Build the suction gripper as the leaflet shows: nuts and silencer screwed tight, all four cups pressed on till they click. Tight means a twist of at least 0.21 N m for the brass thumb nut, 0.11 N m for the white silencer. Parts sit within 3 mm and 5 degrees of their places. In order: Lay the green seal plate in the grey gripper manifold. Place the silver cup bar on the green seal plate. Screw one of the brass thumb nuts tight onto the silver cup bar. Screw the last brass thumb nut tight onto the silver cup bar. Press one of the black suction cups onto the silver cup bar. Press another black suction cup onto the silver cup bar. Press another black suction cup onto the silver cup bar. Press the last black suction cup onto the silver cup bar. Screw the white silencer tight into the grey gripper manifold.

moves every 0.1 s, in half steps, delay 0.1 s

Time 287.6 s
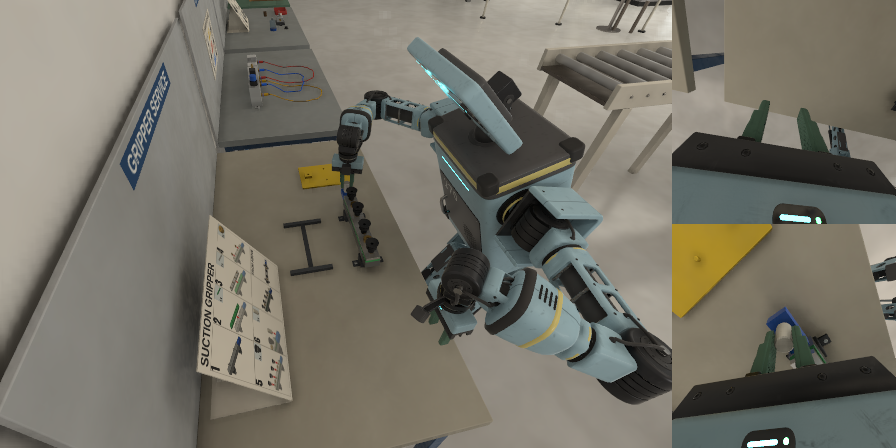C545 R513705502500600500592500462022e542656572 L557680339500600500477500597040e624644305

R498500498500614500500e497498497
R498500498500614500500
R497500497500616500500
R497500497500614500500
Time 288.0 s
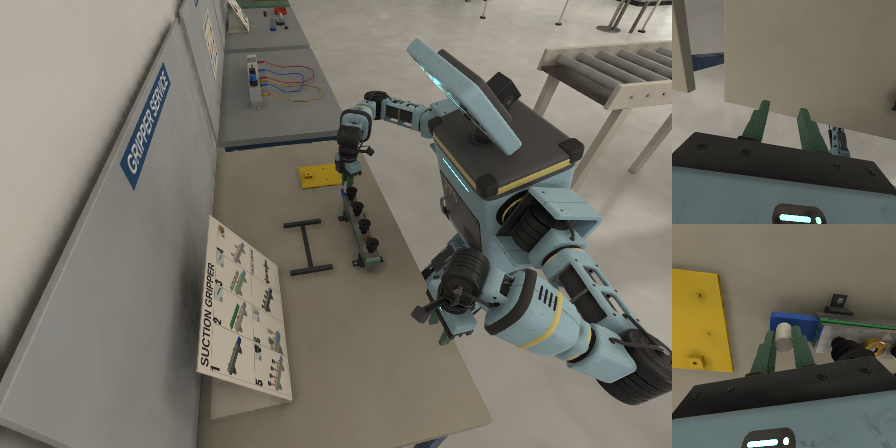C545 R513705502500600500522500402022e542657572 L558680339500600500477500597040e624644305

R496500499500614500500
R496500499500616500500e498498498
R496500499500616500500
R496500499500616500500
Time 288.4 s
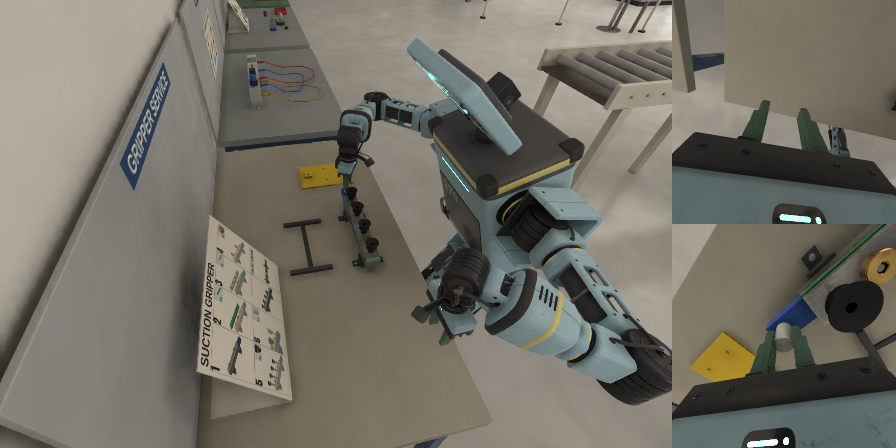C545 R513705501500600500450500413022e542657572 L558680339500600500477500597040e624644305

R496500499500614500500
R496500501500616500500e500498500
R498500502500616500500
R498500502500608500500
